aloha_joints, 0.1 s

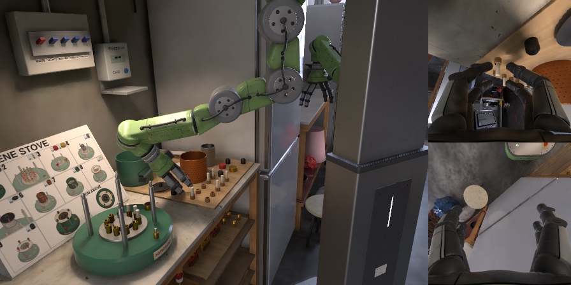R joints 14 -19 81 56 105 165 0, 465 -295 226, 0 0 -100, 0 100 0, 126, tips 18 -74 147, 18 74 147, -18 74 147, -18 -74 147. L joints 64 -4 64 20 126 156 -136, 258 447 63, -8 -61 -79, 99 -12 -1, 24, tips 18 20 147, 18 -20 146, -18 -20 146, -18 20 147. Torso joints 765. Base. Camera -660 726 542, 87 -37 -33, -41 -91 -4
[1.117, -0.068, 1.117, 0.349, 2.193, 2.723, -2.372, 0.19, 0.018, 0.020, 0.147, 0.018, -0.020, 0.146, -0.018, -0.020, 0.146, -0.018, 0.020, 0.147, 0.250, -0.332, 1.415, 0.982, 1.828, 2.879, 0.008, 1.00, 0.018, -0.074, 0.147, 0.018, 0.074, 0.147, -0.018, 0.074, 0.147, -0.018, -0.074, 0.147, 0.765, 0.000, 0.000, 0.000]

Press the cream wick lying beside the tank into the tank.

[1.129, -0.240, 1.208, 0.537, 2.220, 2.715, -2.266, 0.19, 0.018, 0.020, 0.147, 0.018, -0.020, 0.146, -0.018, -0.020, 0.146, -0.018, 0.019, 0.147, 0.249, -0.331, 1.413, 0.981, 1.828, 2.879, 0.008, 1.00, 0.018, -0.074, 0.147, 0.018, 0.074, 0.147, -0.018, 0.074, 0.147, -0.018, -0.074, 0.147, 0.765, 0.000, 0.000, 0.000]
